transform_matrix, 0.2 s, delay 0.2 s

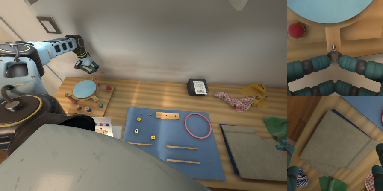R 378 -439 283, 0 0 -100, 50 87 0, 112, tips 19 -66 131, 19 66 131, -19 66 131, -19 -66 131. L 424 619 158, 0 0 -100, -25 97 0, 8, tips 19 11 109, 19 -13 109, -19 -6 108, -19 6 108. Base. Head 29 57. Camera 114 34 712, 47 26 -84, 48 -88 0
right matrix: -0.868 0.497 0.004 0.378 0.497 0.868 0.003 -0.439 -0.002 0.004 -1.000 0.283; gripper: 0.112; thumb: 0.019 -0.066 0.131; index: 0.019 0.066 0.131; middle: -0.019 0.066 0.131; ring: -0.019 -0.066 0.131
left matrix: -0.968 -0.250 0.000 0.424 -0.250 0.968 -0.004 0.619 0.001 -0.004 -1.000 0.158; gripper: 0.008; thumb: 0.019 0.011 0.109; index: 0.019 -0.013 0.109; middle: -0.019 -0.006 0.108; ring: -0.019 0.006 0.108
base: 0.000 0.000 0.000
head: 0.500 1.000

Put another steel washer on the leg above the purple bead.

right matrix: -0.868 0.497 0.005 0.378 0.497 0.868 0.004 -0.439 -0.002 0.006 -1.000 0.282
left matrix: -0.966 -0.258 0.003 0.423 -0.258 0.966 0.003 0.622 -0.003 0.002 -1.000 0.155; gripper: 0.000; thumb: 0.018 0.009 0.108; index: 0.019 -0.008 0.105; middle: -0.019 -0.005 0.107; ring: -0.019 0.005 0.107
head: 0.499 0.998
